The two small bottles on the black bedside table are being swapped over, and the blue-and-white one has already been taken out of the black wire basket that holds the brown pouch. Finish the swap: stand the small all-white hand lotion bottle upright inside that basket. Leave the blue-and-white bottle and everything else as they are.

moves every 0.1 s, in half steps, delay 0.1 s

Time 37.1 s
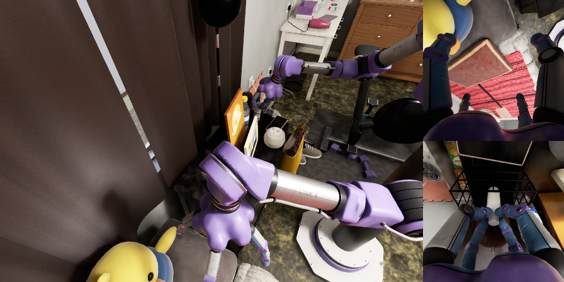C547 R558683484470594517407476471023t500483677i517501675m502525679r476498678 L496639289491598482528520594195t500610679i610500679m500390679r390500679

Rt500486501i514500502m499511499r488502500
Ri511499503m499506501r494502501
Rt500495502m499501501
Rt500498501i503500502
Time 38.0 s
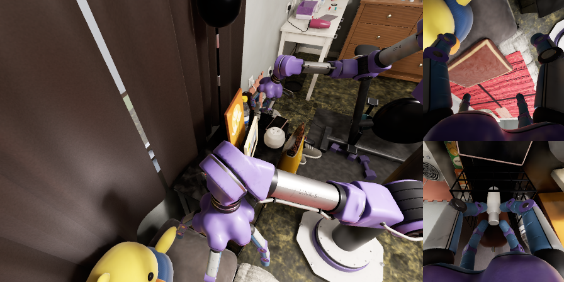C547 R558682484470594517407475471046t500467679i533500679m500533679r467500679 L496639289491598482528520594195t500610679i610500679m500390679r390500679

R500476500
R501472502
R500468500
R500464500
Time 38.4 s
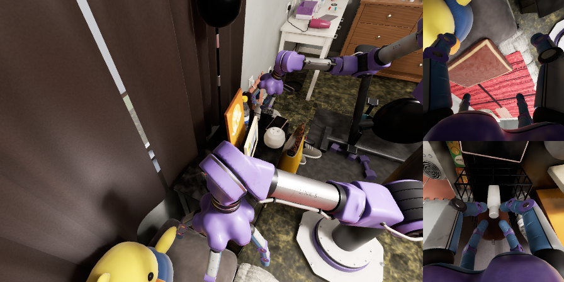C547 R558676484470594517407475471046t500467679i533500679m500533679r467500679 L496639289491598482528520594195t500610679i610500679m500390679r390500679

R500462500
R500460500
R500458500
R502458499
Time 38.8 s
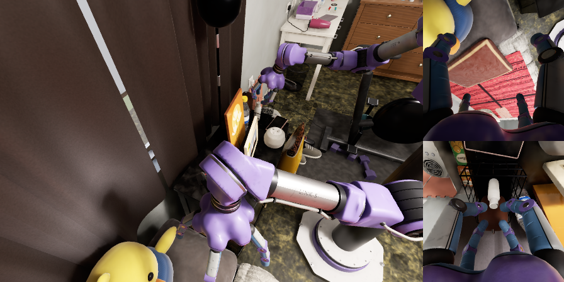C547 R558667484470594517407475471046t500467679i533500679m500533679r467500679 L496639289491598482528520594195t500610679i610500679m500390679r390500679

R504456498
R505456497
R505456497
R505456497
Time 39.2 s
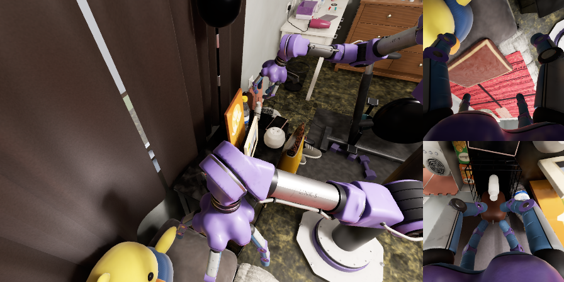C547 R559658483470594517407475471046t500467679i533500679m500533679r467500679 L496639289491598482528520594195t500610679i610500679m500390679r390500679

R507458497
R508460494
R510462493499500498500
R508464494
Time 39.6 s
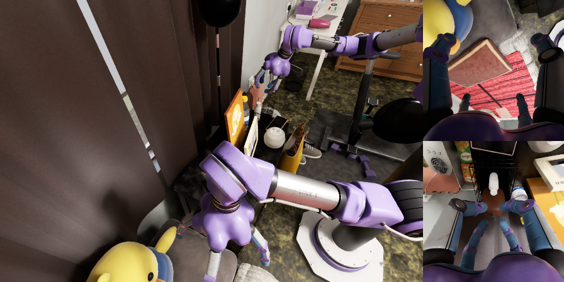C547 R561649482470594517407476471046t500467679i533500679m500533679r467500679 L496639289491598482528520594195t500610679i610500679m500390679r390500679

R509468496
R509472496
R507474497
R505480497
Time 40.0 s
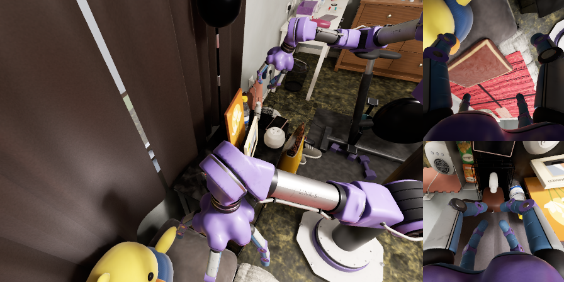C547 R562643481470594517407476471046t500467679i533500679m500533679r467500679 L496639289491598482528520594195t500610679i610500679m500390679r390500679

R505484497
hold
hold
hold
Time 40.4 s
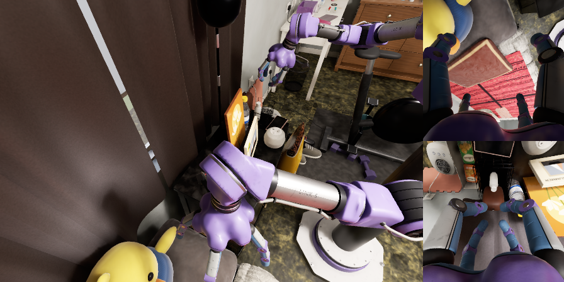C547 R563641481470594517407476471046t500467679i533500679m500533679r467500679 L496639289491598482528520594195t500610679i610500679m500390679r390500679

hold
hold
hold
hold
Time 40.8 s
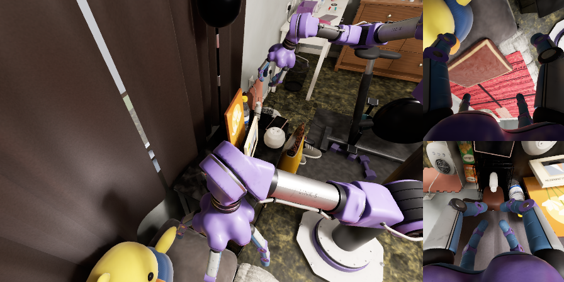C547 R563641481470594517407476471046t500467679i533500679m500533679r467500679 L496639289491598482528520594195t500610679i610500679m500390679r390500679

hold
hold
hold
hold
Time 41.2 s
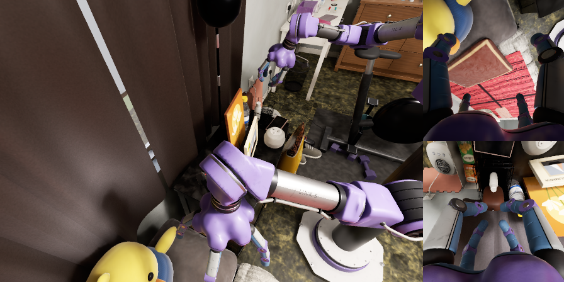C547 R563641481470594517407476471046t500467679i533500679m500533679r467500679 L496639289491598482528520594195t500610679i610500679m500390679r390500679

done
